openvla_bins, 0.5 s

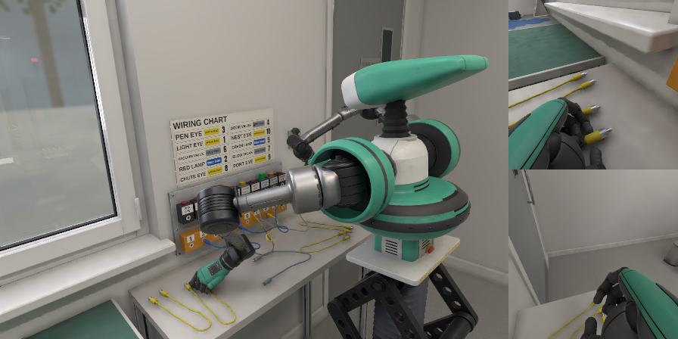R 255 18 1329, -2 68 74, 99 -7 9, 10, tips 17 29 106, 17 65 108, 6 43 74, -10 40 66, -21 39 59. L -178 399 1100, -27 72 65, 81 -19 55, 10, tips 17 -29 106, 17 -65 108, 6 -43 74, -10 -40 66, -21 -39 59. Base. Camera 666, -5 -96 -27

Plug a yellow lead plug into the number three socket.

128 128 128 128 128 128 28 128 128 128 128 128 128 128 128 128 128 128 128 128 128 128 127 128 127 128 128 128 5 128 124 128 129 134 128 128 128 128 128 128 128 128 128 128 128 128 128
